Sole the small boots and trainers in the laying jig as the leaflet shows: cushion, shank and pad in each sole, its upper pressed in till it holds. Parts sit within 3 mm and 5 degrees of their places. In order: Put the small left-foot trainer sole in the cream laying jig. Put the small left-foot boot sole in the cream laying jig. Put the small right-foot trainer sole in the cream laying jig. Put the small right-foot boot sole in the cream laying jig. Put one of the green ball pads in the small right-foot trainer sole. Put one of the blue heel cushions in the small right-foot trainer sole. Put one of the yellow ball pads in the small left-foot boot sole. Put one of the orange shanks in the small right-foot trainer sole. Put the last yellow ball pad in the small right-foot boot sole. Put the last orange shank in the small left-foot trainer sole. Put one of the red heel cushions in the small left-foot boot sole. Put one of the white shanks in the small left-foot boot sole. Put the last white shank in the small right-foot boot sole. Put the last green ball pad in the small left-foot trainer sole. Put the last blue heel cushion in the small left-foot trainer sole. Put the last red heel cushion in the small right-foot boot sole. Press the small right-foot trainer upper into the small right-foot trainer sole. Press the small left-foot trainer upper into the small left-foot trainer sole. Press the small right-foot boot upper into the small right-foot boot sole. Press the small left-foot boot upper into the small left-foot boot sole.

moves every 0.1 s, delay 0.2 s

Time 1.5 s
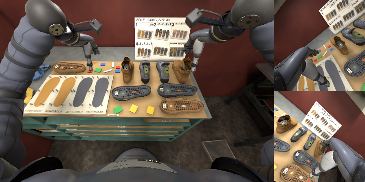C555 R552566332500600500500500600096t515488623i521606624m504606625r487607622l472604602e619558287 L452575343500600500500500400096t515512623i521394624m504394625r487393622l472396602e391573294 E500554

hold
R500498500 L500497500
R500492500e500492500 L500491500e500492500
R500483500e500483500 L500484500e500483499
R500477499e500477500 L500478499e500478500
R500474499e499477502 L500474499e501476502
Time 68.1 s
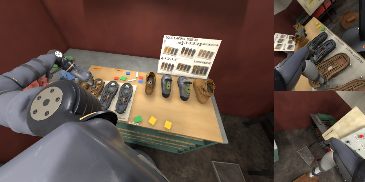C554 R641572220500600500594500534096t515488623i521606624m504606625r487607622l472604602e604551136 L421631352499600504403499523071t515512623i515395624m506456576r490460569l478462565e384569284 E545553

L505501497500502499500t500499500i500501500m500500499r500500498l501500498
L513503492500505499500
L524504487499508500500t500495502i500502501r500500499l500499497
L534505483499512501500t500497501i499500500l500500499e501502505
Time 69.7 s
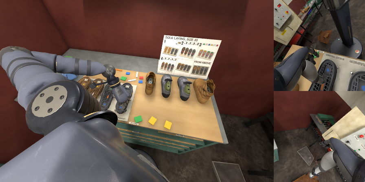C554 R641572221500600500594500534096t515488623i521606624m504606625r487607622l472604602e604551136 L479641321499600501443499582044t515494622i515413623m506456574r490460566l478461560e398558322 E545553

L543512475499515499500t500494491
L538518478500513499500t500494491i500504492
L526520486500509500500t500496497i500504498l501500499
L511521494500504500500t500494500i501508498m500500497r500500498l501500498
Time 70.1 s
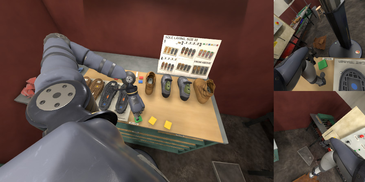C554 R641572221500600500594500534096t515488623i521606624m504606625r487607622l472604602e604551136 L501648309500600500466500594034t515486610i515419613m506456575r490460566l478461560e429559347 E545553

L502516500500501499500t501500499i501501497m500501500r499500500l501500500
L499507501t500497498i500502499m500500499r500500499l500500499
Lt501494497i501504499m500500498r500499498l500500498
Lt500502499i500499498m500500501r500500501l500500501
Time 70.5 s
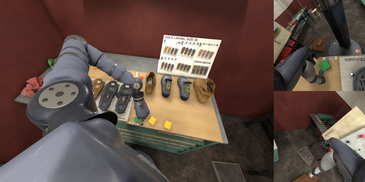C554 R641572220500600500594500534096t515488623i521606624m504606625r487607622l472604602e604551136 L503654307500600500470500595028t516483608i516423609m506457573r490460566l479461559e436562349 E545553

Lt500504500i500497498l500500501
Lm500500502
L499501500
L499505500
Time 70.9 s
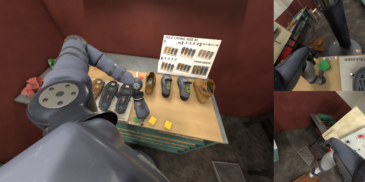C554 R641572221500600500594500534096t515488623i521606624m504606625r487607622l472604602e604551136 L503654308500600500469500595029t516484607i516422608m506457574r490460566l479461559e436562349 E545553

L499509501
L500511501
L500511500
L499510499
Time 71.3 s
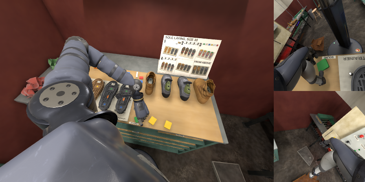C554 R641572220500600500594500534096t515488623i521606624m504606625r487607622l472604602e604551136 L503657308500600500470500595030t516485607i516422608m506457574r490460566l478461559e437563349 E545553

L499508499
L499504500
hold
L500500500
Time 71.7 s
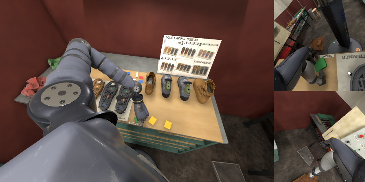C554 R641572220500600500594500534096t515488623i521606624m504606625r487607622l472604602e604551136 L503661307500600500469500595030t516485607i516422608m506457574r490460566l478461559e439565350 E545553

Lt500497499i500504500
Lt501496499
Lt501496499i501505499
Lt501495500i501505500
Li501505500
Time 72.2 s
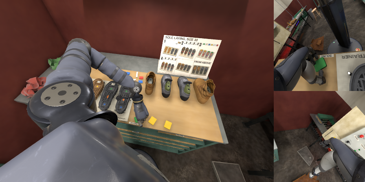C554 R641572221500600500594500534096t515488623i521606624m504606625r487607622l472604602e604551136 L503661308500600500469500595027t516482607i516425608m506457574r490460566l478461559e439566350 E545553

Li500505500
Li500505500
Lt499501499i500502499r500500499
Lt500498499i501503499m500500497r500500497l500500498
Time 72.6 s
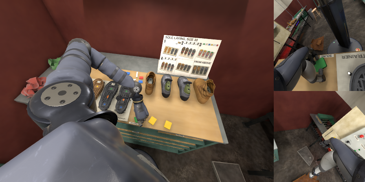C554 R641572221500600500594500534096t515488623i521606624m504606625r487607622l472604602e604551136 L503661308500600500469500595020t517478607i517430608m506457574r490460566l478461559e439566350 E545553

Ll501500497
Lt501496499i501505499m500500497r500500497
Lt500496499m500500497r500500497l501499498
Lm500500497r500500497l500500498
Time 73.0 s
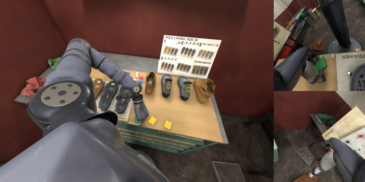C554 R641572220500600500594500534096t515488623i521606624m504606625r487607622l472604602e604551136 L503661308500600500469500595020t517478607i517431608m506457572r490460564l479461557e439566350 E545553

L500496500m500500497r500500497l500500498
L500492500m500500497r500499497l500500498e501493501
L501487500e498493500
L502484499m500500497l500499498e495494499
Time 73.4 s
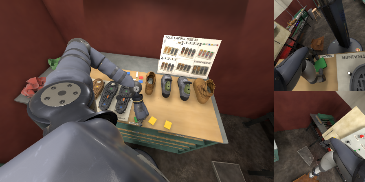C554 R641572220500600500594500534096t515488623i521606624m504606625r487607622l472604602e604551136 L503659308500600500469500595020t517478607i517431609m506456567r490460560l479460554e438564350 E545553

L501485500e494493499
L499487501m500499498r500499499
L499492500
hold
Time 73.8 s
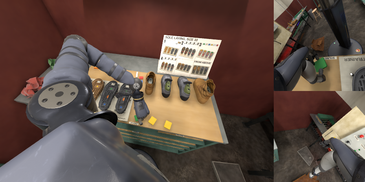C554 R641572221500600500594500534096t515488623i521606624m504606625r487607622l472604602e604551136 L503653308500600500469500595020t517478607i517431609m506456565r490459558l478459552e436562349 E545553

hold
hold
hold
L496498509500503500500
L491495520501506500500
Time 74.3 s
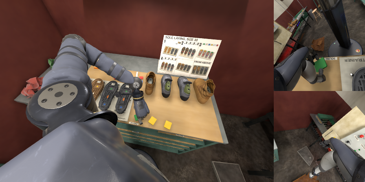C554 R641572220500600500594500534096t515488623i521606624m504606625r487607622l472604602e604551136 L503652307500600500469500595020t517478607i517431609m506455564r490458558l478459552e435561349 E545553

L486492532502509499500
L482489541502512499500
L480488545502513499500
L480488546502514499500
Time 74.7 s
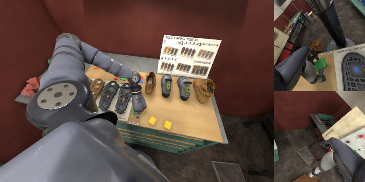C554 R641572221500600500594500534096t515488623i521606624m504606625r487607622l472604602e604551136 L497649321501600502483498598020t517478607i517431609m506455564r490458558l478459552e429559347 E545553

L480488548502514500500e494492498
L480487549502514500500e497492499
L479487549502514499500e497493499
L479490547502513499500
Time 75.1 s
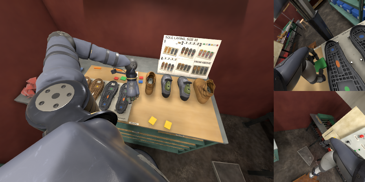C554 R641572220500600500594500534096t515488623i521606624m504606625r487607622l472604602e604551136 L490644339504600504501496600020t517478607i517431609m506455564r490458558l478459552e426557345 E545553

L484503535502510500500
L492515520501506500500
L497519508501503501500
L500515502
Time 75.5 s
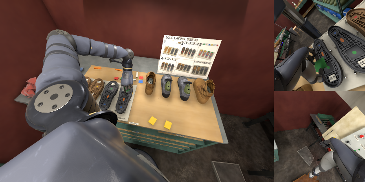C554 R641572220500600500594500534096t515488623i521606624m504606625r487607622l472604602e604551136 L482644357507600505518494598020t517478607i517431609m506455564r490458558l478459552e428556346 E545553

L500508500
hold
hold
L500500500
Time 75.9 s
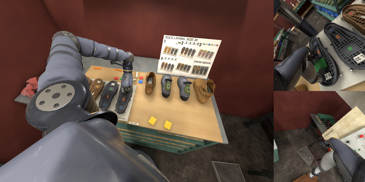C554 R641573220500600500594500534096t515488623i521606624m504606625r487607622l472604602e604551136 L482648358506600505519493598020t517478607i517431609m506455564r490458558l478459552e429557347 E545553

hold
L502502501501500501500
L502505502501501502500
L501505501
L501503501
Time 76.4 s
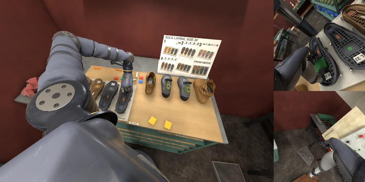C554 R641572220500600500594500534096t515488623i521606624m504606625r487607622l472604602e604551136 L482648358505600506519493598020t517478607i517431609m506455564r490458558l478459552e430558347 E545553

hold
L500501500
hold
hold
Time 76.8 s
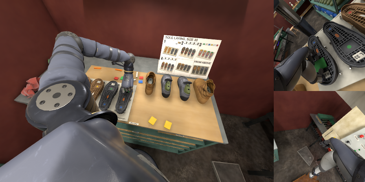C554 R641572220500600500594500534096t515488623i521606624m504606625r487607622l472604602e604551136 L482650359504600506520493598020t517478607i517431609m506455564r490458558l478459552e432558348 E545553

L500501499500500501500
L499503499
L498503498
L497502498
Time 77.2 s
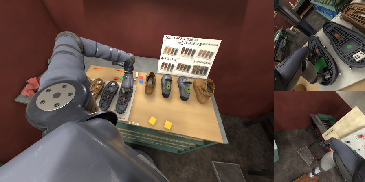C554 R641572221500600500594500534096t515488623i521606624m504606625r487607622l472604602e604551136 L482651358503600506520493598020t517478607i517431609m506455564r490458558l478459552e432558348 E545553

L497501498
L498501499
hold
L500500500
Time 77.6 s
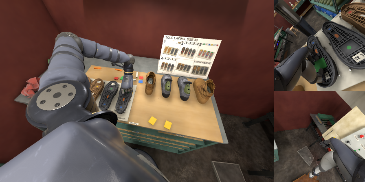C554 R641572220500600500594500534096t515488623i521606624m504606625r487607622l472604602e604551136 L481651358503600507520493598020t517478607i517431609m506455564r490458558l478459552e431559348 E545553

hold
Lt499498499i500504498
Lt500499499i500501499
Lt500501500i500499500
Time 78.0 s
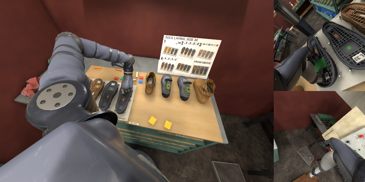C554 R641572220500600500594500534096t515488623i521606624m504606625r487607622l472604602e604551136 L481652358503600506520493598020t517478607i517431609m506455564r490458558l478459552e431559348 E545553

L501500500t500503500i500498500
Lt500504500i500496500
Lt500502500i500496500m500501504r500500502l500501502
Lm500500506l500501504
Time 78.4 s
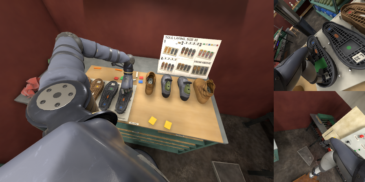C554 R641572220500600500594500534096t515488623i521606624m504606625r487607622l472604602e604551136 L481652358503600506520493598022t517479607i517430608m506455564r490458558l478459552e432559348 E545553

Li499499499m500500506r500501506l500501503
Lt499499499m500500506
L500497500r500501505l501500502
L500495501r500500502
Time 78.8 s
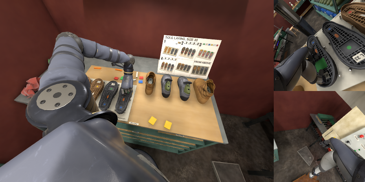C554 R641572220500600500594500534096t515488623i521606624m504606625r487607622l472604602e604551136 L481652358503600506520493598025t517481607i517426608m506456570r490459562l478460556e432559348 E545553

L500493501m500500501r500500502
L499492500m500500501l500500502
hold
L500498500
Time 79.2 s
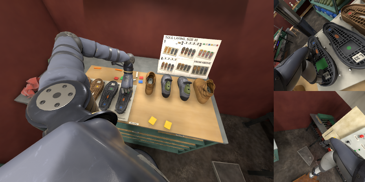C554 R641572220500600500594500534096t515488623i521606624m504606625r487607622l472604602e604551136 L481650358503600506520493598024t516481606i516426607m506456574r490460566l479460557e431558347 E545553

hold
hold
L500491500500499500500
L499483503500497500500
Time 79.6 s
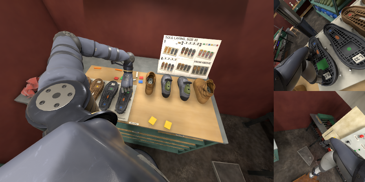C554 R641572220500600500594500534096t515488623i521606624m504606625r487607622l472604602e604551136 L481648358503600506520493598024t516481606i516426607m506456574r490460566l479460559e430558347 E545553

L499482514500488498500
L499487526499478496500t500501500i500499500
L499496533499473495500e498498500
L499503536499471495500
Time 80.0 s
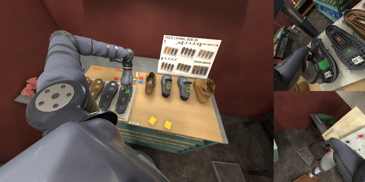C554 R641573221500600500594500534096t515488623i521606624m504606625r487607622l472604602e604551136 L481643361504600507511493599024t516481606i516426607m506456574r490460566l479460559e427557346 E545553

L500504537500470495500
L500503536500470495500t500501500i500499500
L500502537501470494500
L499503537503470495500
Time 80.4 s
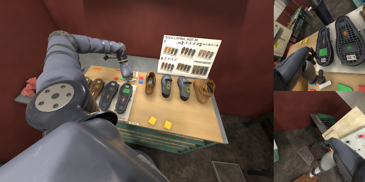C554 R641572220500600500594500534096t515488623i521606624m504606625r487607622l472604602e604551136 L481642376508599508468495594026t516481606i516425607m506456574r490460566l479460559e427557345 E545553

L499505536503470496500
L500505536503470495500t500501500i500499500
L500505536504470495500
L500506535505470496500
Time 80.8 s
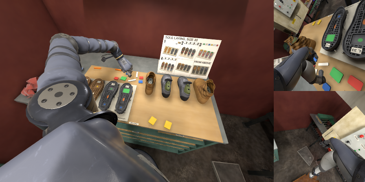C554 R641572220500600500594500534096t515488623i521606624m504606625r487607622l472604602e604551136 L481644395510598515424498565027t516482606i516424607m506456574r490460566l479460559e427560346 E545553

L500511532505473497500
L501516527504478498500e504513500
L502519516503487499500e505517501
L501519505501495500500e504514499
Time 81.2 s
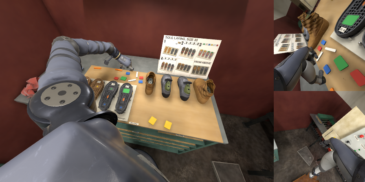C554 R641572221500600500594500534096t515488623i521606624m504606625r487607622l472604602e604551136 L481647409508597524405500532028t516483606i516423607m506456574r490460566l479460559e428562346 E545553

L501512500501499500500
hold
hold
hold
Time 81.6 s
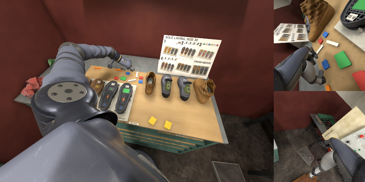C554 R641572220500600500594500534096t515488623i521606624m504606625r487607622l472604602e604551136 L481654413505596527402500519028t516483606i516423607m506456574r490460566l479460559e430568345 E545553

L499505500
L499510500
L499512500
L500511500
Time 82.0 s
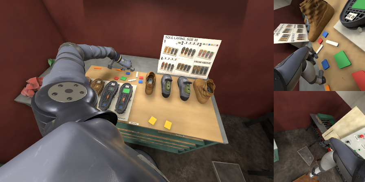C554 R641572221500600500594500534096t515488623i521606624m504606625r487607622l472604602e604551136 L481655414505596527402500520028t516483606i516423607m506456574r490460566l479460559e430568346 E545553

L500510499e503509499
L500508499e501510498
L499505499
hold
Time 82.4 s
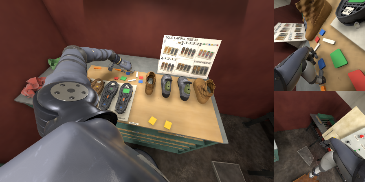C554 R641572221500600500594500534096t515488623i521606624m504606625r487607622l472604602e604551136 L481660413506596527402500520028t516483606i516423607m506456574r490460566l479460559e432572346 E545553

hold
Lt500496500i500504500
Lt500495500i500505500
Lt501495500
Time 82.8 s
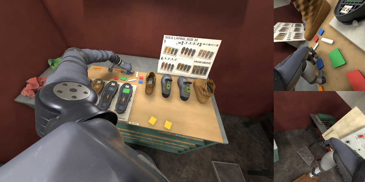C554 R641572220500600500594500534096t515488623i521606624m504606625r487607622l472604602e604551136 L481661413505596527402500520027t516482606i516424607m506456574r490460566l479460559e432573345 E545553

Li501505500
Li501505500
Lt500499500i500505500
Lt500497500i500505500
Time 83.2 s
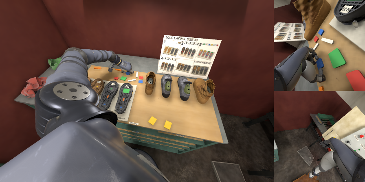C554 R641572220500600500594500534096t515488623i521606624m504606625r487607622l472604602e604551136 L481661413505596527402500520019t517477606i517430607m506456574r490460566l479460559e432573345 E545553

Lt500500499i500501500
Lt500498499i500503499m500500498r500500498l500500499
Lt500497498i501503498m500500497r500500497l500500497
Lt500495499i501505498m500500497
Lm500500497r500500497l501499498
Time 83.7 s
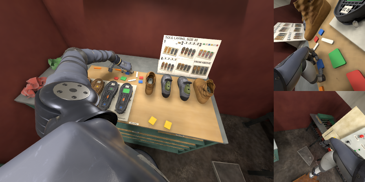C554 R641572221500600500594500534096t515488623i521606624m504606625r487607622l472604602e604551136 L481661413505596527402500520018t517477606i517432608m506456574r490460566l478460559e432573345 E545553

Lt500496499m500500497r500500497l501499498
L500497500m500500497r500500497l501499498
L500492500
L500487500m500500497r500499497l500500498
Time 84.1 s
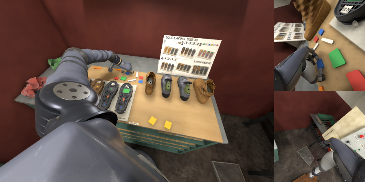C554 R641572221500600500594500534096t515488623i521606624m504606625r487607622l472604602e604551136 L481661413505596527402500520018t517477607i517432608m506456570r490460562l479460555e432573345 E545553

L500485500
L499484501
L500486500m500499498r499499499l500499499
L500492500
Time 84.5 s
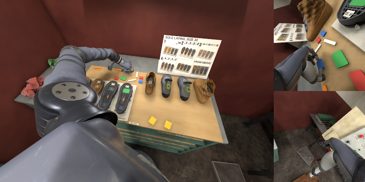C554 R641572220500600500594500534096t515488623i521606624m504606625r487607622l472604602e604551136 L480656413505596527402500520018t517477607i517432608m506456566r490459559l479459553e429570345 E545553

hold
L500500500
hold
L500498500
L500490499500501500500
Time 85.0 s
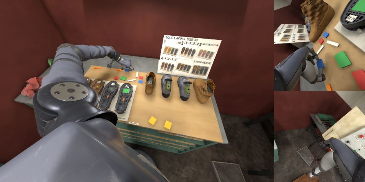C554 R641572220500600500594500534096t515488623i521606624m504606625r487607622l472604602e604551136 L481652413505596527402500520018t517477607i517432608m506455564r490458558l478458552e428568344 E545553

L499482495499503500500
L498479479498511500500
L496481463496519499500
L495489454495524499500
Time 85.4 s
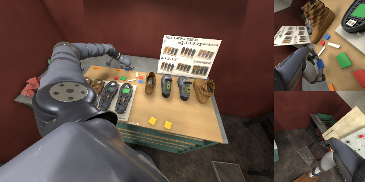C554 R641572220500600500594500534096t515488623i521606624m504606625r487607622l472604602e604551136 L480647411507596526403500524018t517477607i517432608m506455564r490458558l478458552e426566344 E545553

L495496450495526500500
L496500448494527501500
L496501447494528501500
L497501446494528502500
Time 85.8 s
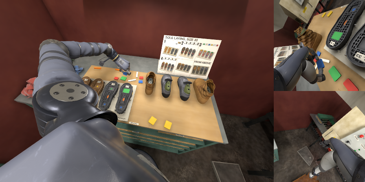C554 R641572221500600500594500534096t515488623i521606624m504606625r487607622l472604602e604551136 L479643390515598516418503557018t517477607i517432608m506455564r490458558l478458552e418562340 E545553

L497500445494528503500
L497500445494528503500
L497500446495528503500
L497500446495528504500
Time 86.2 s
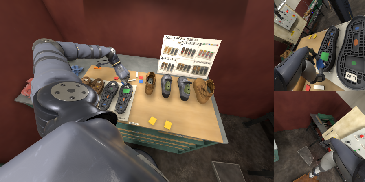C554 R641572221500600500594500534096t515488623i521606624m504606625r487607622l472604602e604551136 L477643366515599502449506586018t517477607i517432608m506455564r490458558l478458552e414560338 E545553

L498500446495528504500
L498501447496528505500
L498501449497526505500
L498502457497521504500
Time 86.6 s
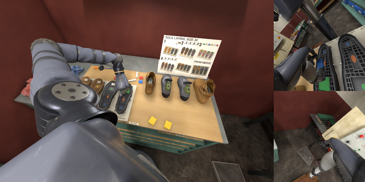C554 R641572221500600500594500534096t515488623i521606624m504606625r487607622l472604602e604551136 L476643339506599490493510599018t517477607i517432608m506455564r490458558l478458552e414560337 E545553

L498504468498516503500
L499509483499509502500
L500513495499503501500
L500509500
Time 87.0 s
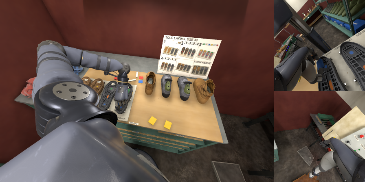C554 R641572221500600500594500534096t515488623i521606624m504606625r487607622l472604602e604551136 L475644325499599488517512598018t517477607i517432608m506455564r490458558l478458552e416562339 E545553

hold
L500500500
hold
hold
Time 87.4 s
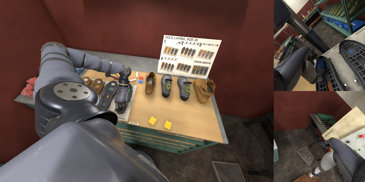C554 R641572220500600500594500534096t515488623i521606624m504606625r487607622l472604602e604551136 L475647325498599487518513597018t517477607i517432608m506455564r490458558l478458552e418564339 E545553

L500502500
L500505500500499501500
L499505500
L500503500
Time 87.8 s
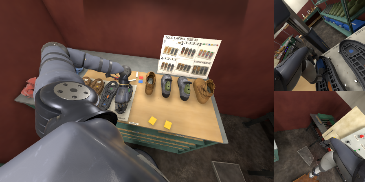C554 R641572221500600500594500534096t515488623i521606624m504606625r487607622l472604602e604551136 L475648325498599487517513598018t517477607i517432608m506455564r490458558l478458552e418564340 E545553

L500502500
hold
hold
hold
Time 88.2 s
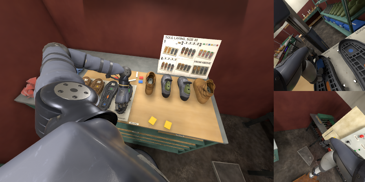C554 R641572220500600500594500534096t515488623i521606624m504606625r487607622l472604602e604551136 L474649325498599487517513598018t517477607i517432608m506455564r490458558l478458552e419565340 E545553

L500502500499501501500
L500505499
L500505500
L501502501
L502500501e503499502
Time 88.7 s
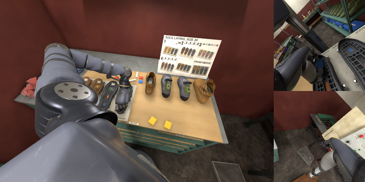C554 R641572220500600500594500534096t515488623i521606624m504606625r487607622l472604602e604551136 L474651324497599486517515597018t517477607i517432608m506455564r490458558l478458552e420566340 E545553

L503499501e504498503
hold
Lt499497499i500504499
Lt499499500i500501500
